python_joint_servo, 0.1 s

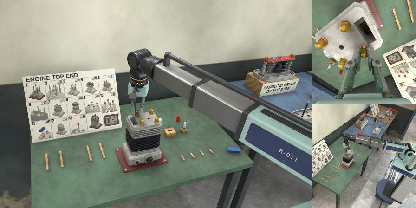R joints -23 92 151 151 0 -92 -127, 750 298 229, 0 0 -100, 50 87 0, 14. Torso joints 698. Base. Camera -109 606 850, 77 -35 -54, -36 -93 8
arm.servo_j([-0.402, 1.608, 0.151, 0.151, 0.001, -1.610, -2.219])
arm.gripper.move(0.014)
torso.move(0.698)
base.move(0.000, 0.000, 0.000)

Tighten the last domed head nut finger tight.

arm.servo_j([-0.402, 1.608, 0.151, 0.151, 0.002, -1.610, -1.626])
arm.gripper.move(0.007)
